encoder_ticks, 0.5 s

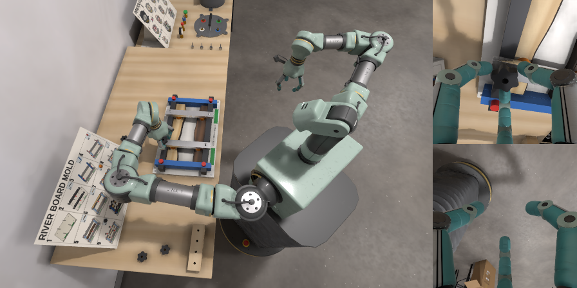R joints 119 76 -108 132 -116 113 -56, 334 -355 170, 0 1 -100, -29 -96 -1, 64, tips 0 -40 147, 35 20 147, -35 20 146. L joints 99 46 -104 98 -114 96 -70, 517 258 101, 1 -2 -100, -4 -100 2, 40, tips 0 28 147, 24 -14 147, -24 -14 147. Torso joints 377. Base. Camera 6 358 1002, 34 -27 -90, -65 -76 -1
3399,2915,815,3547,731,3333,1414,64,0,-40,147,35,20,147,-35,20,146,3170,2571,869,3162,749,3144,1248,40,0,28,147,24,-14,147,-24,-14,147,377,0,0,2048

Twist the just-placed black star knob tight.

3399,2915,815,3547,731,3333,1414,64,0,-41,146,35,20,147,-35,20,147,3137,2576,921,3169,705,3182,1698,40,0,27,147,23,-15,147,-24,-14,147,377,0,0,2048
